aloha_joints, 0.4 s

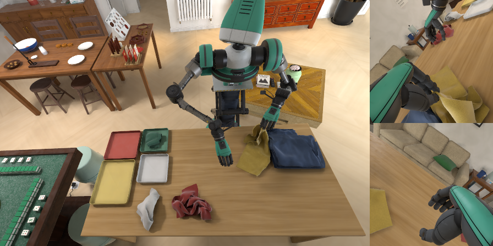R joints 70 45 -77 96 46 -48 53, 598 -109 145, 11 19 -98, 98 17 14, 50, tips 15 14 125, 21 79 125, 4 80 126, -13 80 121, -28 82 110. L joints 7 36 -11 137 42 -76 3, 410 125 183, 16 -12 -98, -79 58 -19, 0, tips 16 -38 125, 24 -50 126, 4 -51 126, -13 -47 122, -28 -48 110. Torso joints 288. Base. Camera 1069 -267 1108, -61 -8 -79, -1 100 -9
[0.129, 0.621, -0.191, 2.397, 0.725, -1.318, 0.053, 0.00, 0.016, -0.038, 0.125, 0.024, -0.050, 0.126, 0.004, -0.051, 0.126, -0.013, -0.047, 0.122, -0.028, -0.048, 0.110, 1.224, 0.788, -1.337, 1.672, 0.794, -0.843, 0.924, 0.53, 0.015, 0.014, 0.125, 0.021, 0.079, 0.125, 0.004, 0.080, 0.126, -0.013, 0.080, 0.121, -0.028, 0.082, 0.110, 0.288, 0.000, 0.000, 0.000]

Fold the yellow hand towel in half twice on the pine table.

[-0.053, 0.620, -0.250, 2.371, 0.541, -1.204, 0.085, 0.00, 0.017, -0.060, 0.116, 0.019, -0.037, 0.120, 0.005, -0.044, 0.123, -0.013, -0.047, 0.122, -0.028, -0.048, 0.110, 1.224, 0.788, -1.337, 1.671, 0.795, -0.842, 0.924, 0.52, 0.015, 0.014, 0.125, 0.021, 0.079, 0.125, 0.004, 0.080, 0.125, -0.013, 0.080, 0.121, -0.028, 0.082, 0.110, 0.288, 0.000, 0.000, 0.000]
